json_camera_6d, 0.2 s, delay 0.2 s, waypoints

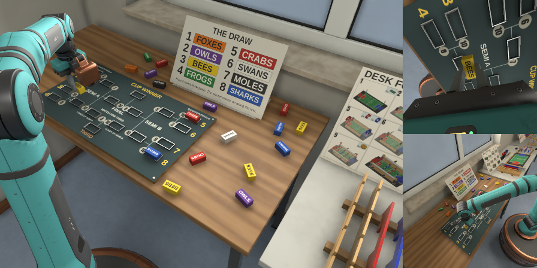R -456 -180 1128, 0 71 71, 66 -54 53, 23. Camera 1556, 0 -70 -71
{"arm": {"position": [-0.456, -0.180, 1.128], "rotation": [-0.754, -0.464, 0.466, 0.657, -0.536, 0.531], "gripper": 0.023}}

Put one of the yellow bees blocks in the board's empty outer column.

{"arm": {"position": [-0.529, -0.207, 1.174], "rotation": [-0.806, -0.424, 0.414, 0.593, -0.570, 0.569], "gripper": 0.000}}
